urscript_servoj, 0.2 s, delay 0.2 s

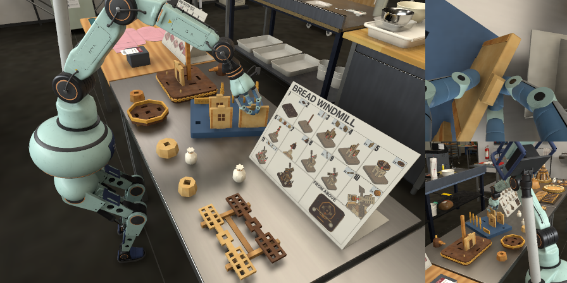R joints 21 26 82 -2 33 79, 611 -252 108, 43 -24 -87, -17 -97 18, 12, tips 0 -27 147, 7 2 148, -7 2 148. Torso joints 230. Base. Camera 229 -1127 690, 19 77 -61, 97 -24 0
servoj([0.3637, 0.4613, 1.4382, -0.0364, 0.5799, 1.3864])
rq_move(234)
set_thumb([0.000, -0.027, 0.147])
set_index([0.007, 0.002, 0.148])
set_middle([-0.007, 0.002, 0.148])
set_torso([0.230])
set_base([0.000, 0.000, 0.0000])

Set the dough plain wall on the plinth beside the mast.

servoj([0.3602, 0.4618, 1.4406, -0.0405, 0.5767, 1.3920])
rq_move(255)
set_thumb([0.000, -0.021, 0.147])
set_index([0.000, 0.000, 0.145])
set_middle([0.000, 0.000, 0.145])
set_base([0.000, 0.000, 0.0001])
